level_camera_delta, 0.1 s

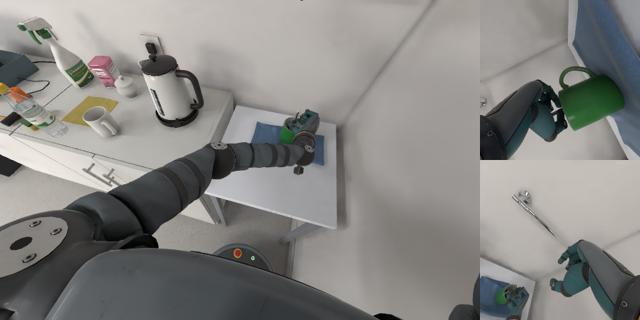R 112 86 403, 30 93 20, 37 -31 88, 22, tips 15 21 124, 15 72 125, 7 43 74, -10 41 66, -22 39 59. L 211 476 470, -34 27 90, -94 0 -35, 0, tips 18 -35 106, 19 -56 108, 7 -43 68, -10 -41 60, -22 -40 54. Camera 593, 0 86 52, 100 0 0

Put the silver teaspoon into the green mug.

R500500500500500500501t499500501i500500500m500500500r500500500l500500500 L500500500500500500513t500509501i499489499m500500502r500500502l501501503
